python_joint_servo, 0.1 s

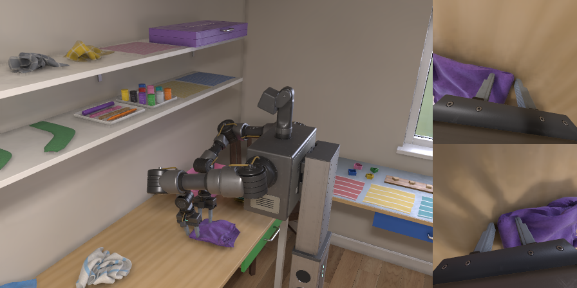R joints 81 14 -120 94 -50 -2 76, 444 -85 21, -12 17 -98, -99 -6 11, 44. L joints 80 10 -119 93 -51 -4 85, 441 48 22, -9 -18 -98, 99 5 -11, 43. Torso joints 775. Base. Camera -373 1420 1152, 42 -82 -38, -89 -46 2
right.servo_j([1.418, 0.243, -2.103, 1.642, -0.870, -0.037, 1.320])
right.gripper.move(0.044)
left.servo_j([1.400, 0.171, -2.071, 1.621, -0.883, -0.074, 1.481])
left.gripper.move(0.043)
torso.move(0.775)
base.move(0.000, 0.000, 0.000)

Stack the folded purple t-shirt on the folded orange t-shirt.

right.servo_j([1.412, 0.238, -2.104, 1.632, -0.868, -0.037, 1.315])
left.servo_j([1.393, 0.167, -2.073, 1.612, -0.880, -0.076, 1.477])
